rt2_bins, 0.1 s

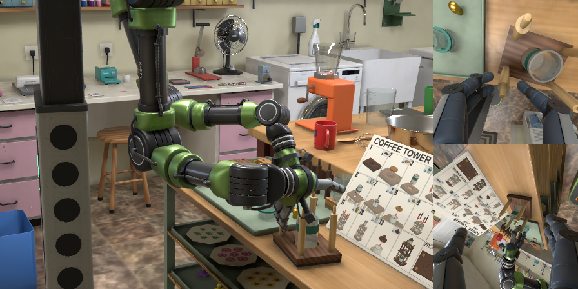R 379 -442 226, 57 54 -62, -81 22 -55, 126, tips 0 -75 146, 12 74 147, -12 74 147. L 441 -161 123, 3 5 -100, 18 -98 -4, 38, tips 0 28 146, 12 -27 147, -12 -26 146. Base. Camera -198 -1606 725, 28 92 -27, 96 -29 2

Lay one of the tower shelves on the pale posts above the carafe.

0 128 128 128 128 128 128 0 128 128 128 128 128 128 128 128 128 128 128 129 128 128 128 172 128 128 128 128 128 128 128 128 128 128 128 128
